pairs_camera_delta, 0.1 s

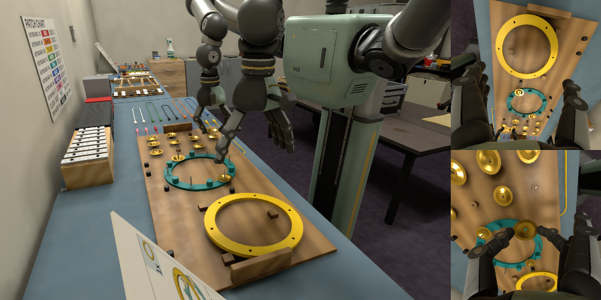R -42 -73 886, 3 90 44, 98 -11 16, 38, tips 0 -29 144, 23 85 142, 0 26 146, -23 85 142. L 57 -3 528, 0 90 43, -90 19 -39, 126, tips 0 76 145, 23 -74 147, 0 -74 147, -23 -74 147. Base. Camera 1239, 0 -90 -43

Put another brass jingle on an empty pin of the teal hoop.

R: position x=+18 y=+11 z=-30 rotation rx=-0.2 ry=+0.0 rz=+0.0 grip=-15 thumb thumb_x=+0 thumb_y=+7 thumb_z=-2 index index_x=+0 index_y=+0 index_z=+0 middle middle_x=+0 middle_y=-10 middle_z=-2 ring ring_x=+0 ring_y=+0 ring_z=+0 | L: position x=+0 y=+0 z=+0 | base forward=+0 left=+0 turn_left=+0.0
